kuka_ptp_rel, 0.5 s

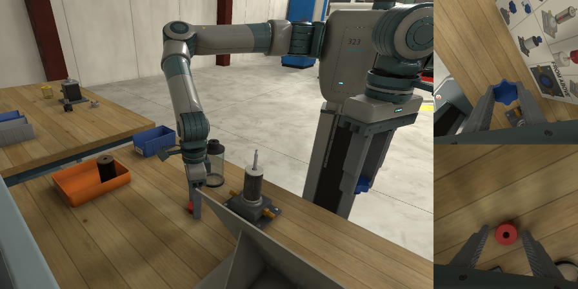R joints 93 53 -123 98 -93 59 96, 582 -384 18, 0 0 -100, -78 -63 0, 66. L joints 107 12 -106 87 -73 79 123, 627 -3 260, 0 0 -100, 79 -62 0, 40. Torso joints 706. Base. Camera 1091 -75 536, -80 -38 -46, -44 90 2

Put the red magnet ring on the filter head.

R: PTP_REL {A1 -0.10, A2 -0.05, A3 0.10, A4 -0.28, A5 0.21, A6 0.04, A7 -0.30}
R: GRIP(26.0)
L: PTP_REL {A1 -0.01, A2 -0.01, A3 0.00, A4 -0.05, A5 0.01, A6 0.01, A7 -0.03}
L: GRIP(30.6)
